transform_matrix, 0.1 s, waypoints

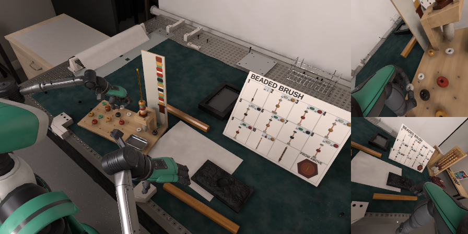R 382 -311 1033, 0 0 -100, 92 -38 0, 96, tips 15 -12 123, 21 106 124, 4 106 125, -13 107 122, -28 104 102. L 618 199 837, 0 0 -100, -90 44 0, 8, tips 18 -30 106, 18 -62 108, 7 -44 65, -10 -41 58, -21 -41 52. Base. Camera 116 -598 1706, 52 47 -72, 66 -75 -1
right matrix: 0.383 0.924 0.001 0.382 0.924 -0.383 -0.003 -0.311 -0.003 0.002 -1.000 1.033; gripper: 0.096; thumb: 0.015 -0.012 0.123; index: 0.021 0.106 0.124; middle: 0.004 0.106 0.125; ring: -0.013 0.107 0.122; little: -0.028 0.104 0.102
left matrix: -0.439 -0.899 0.001 0.618 -0.899 0.439 0.004 0.199 -0.004 0.001 -1.000 0.837; gripper: 0.008; thumb: 0.018 -0.030 0.106; index: 0.018 -0.062 0.108; middle: 0.007 -0.044 0.065; ring: -0.010 -0.041 0.058; little: -0.021 -0.041 0.052
base: 0.000 0.000 0.000

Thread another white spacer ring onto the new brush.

right matrix: 0.374 0.927 0.002 0.382 0.927 -0.374 -0.002 -0.311 -0.002 0.002 -1.000 1.033
left matrix: -0.438 -0.899 0.001 0.617 -0.899 0.438 0.004 0.195 -0.004 0.001 -1.000 0.869; gripper: 0.000; thumb: 0.017 -0.032 0.105; index: 0.019 -0.057 0.106; middle: 0.007 -0.045 0.065; little: -0.021 -0.040 0.053
base: 0.000 0.000 -0.001
